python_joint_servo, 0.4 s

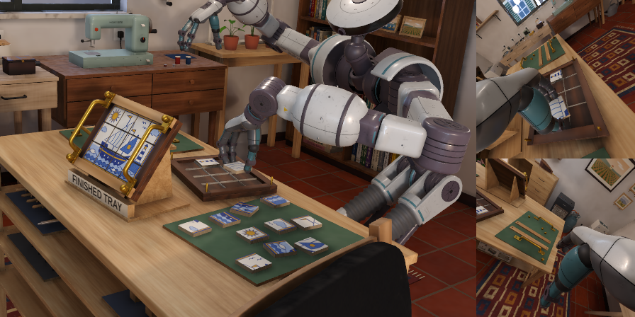R joints 13 91 59 123 95 -85 24, 560 -430 295, 0 -1 -100, 98 20 0, 119, tips 21 -14 152, 30 130 154, 6 130 155. L joints 120 68 -78 114 107 -63 -29, 657 236 82, 1 0 -100, -32 95 -1, 54, tips 21 -22 153, 30 -96 154, 5 -96 154. Torso joints 280. Base. Camera 1341 1846 693, -37 -87 -32, -93 36 8
right.servo_j([0.221, 1.593, 1.022, 2.143, 1.667, -1.480, 0.416])
right.gripper.move(0.119)
right.move_thumb(0.021, -0.014, 0.152)
right.move_index(0.030, 0.130, 0.154)
right.move_middle(0.006, 0.130, 0.155)
left.servo_j([2.093, 1.191, -1.357, 1.997, 1.873, -1.104, -0.501])
left.gripper.move(0.054)
left.move_thumb(0.021, -0.022, 0.153)
left.move_index(0.030, -0.096, 0.154)
left.move_middle(0.005, -0.096, 0.154)
torso.move(0.280)
base.move(0.000, 0.000, 0.000)

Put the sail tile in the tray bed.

right.servo_j([0.220, 1.592, 1.022, 2.145, 1.666, -1.478, 0.417])
right.move_thumb(0.021, -0.013, 0.152)
left.servo_j([2.089, 1.058, -1.362, 1.901, 1.952, -1.161, -0.692])
left.gripper.move(0.039)
left.move_thumb(0.020, -0.028, 0.152)
left.move_index(0.030, -0.093, 0.154)
left.move_middle(0.005, -0.093, 0.153)
